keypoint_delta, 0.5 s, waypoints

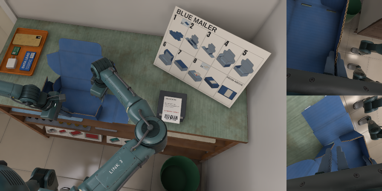R -160 879 388, -13 99 -4, -41 -9 -91, 13. L -318 951 326, 42 91 -5, -16 3 -99, 3. Base. Camera 984, 1 92 40, 100 -1 0

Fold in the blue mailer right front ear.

R475511499525496529540506524 L500500498501501507499501498 B500500500
